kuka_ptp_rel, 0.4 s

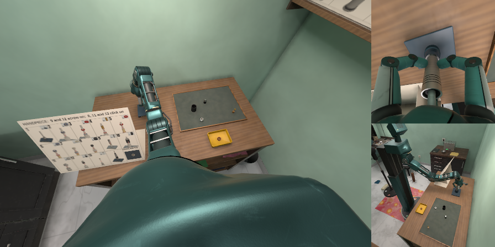R joints 2 49 67 24 -83 146, 669 23 900, -1 0 -100, -81 -59 0, 22, tips 0 -21 136, 15 9 135, -17 10 136. Torso joints 614. Base. Camera 98 -24 1493, 48 -19 -86, -36 -93 0

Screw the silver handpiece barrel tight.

PTP_REL {A1 -1.83, A2 -1.52, A3 3.11, A4 -10.54, A5 2.75, A6 15.44}
GRIP(23.7)
SET_thumb({thumb_x 0.0, thumb_y -12.7, thumb_z 7.1})
SET_index({index_x 14.0, index_y 9.0, index_z 10.2})
SET_middle({middle_x -16.1, middle_y 9.1, middle_z 11.2})
